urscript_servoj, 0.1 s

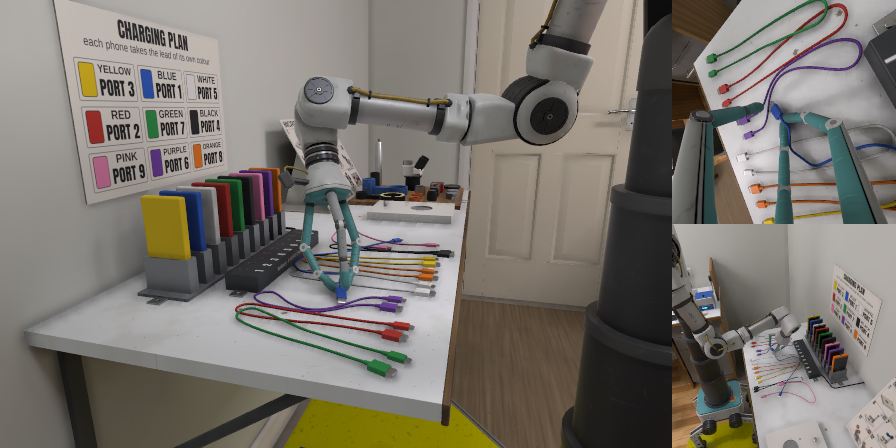R joints 11 8 -19 91 41 -104 85, 412 -66 16, -26 41 -87, 43 -76 -49, 25, tips 0 -42 200, 6 3 199, -6 4 200. Torso joints 521. Base. Camera 214 562 286, 30 -92 -25, -95 -30 -2
servoj([0.1889, 0.1437, -0.3312, 1.5874, 0.7095, -1.8078, 1.4866])
rq_move(219)
set_thumb([0.000, -0.042, 0.200])
set_index([0.006, 0.003, 0.199])
set_middle([-0.006, 0.004, 0.200])
set_torso([0.521])
set_base([0.000, 0.000, 0.0000])

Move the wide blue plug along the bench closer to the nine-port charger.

servoj([0.2349, 0.1451, -0.2354, 1.4508, 0.8874, -1.8312, 1.3811])
rq_move(220)
set_index([0.006, 0.003, 0.200])
set_middle([-0.006, 0.004, 0.199])
set_base([0.000, 0.000, -0.0001])
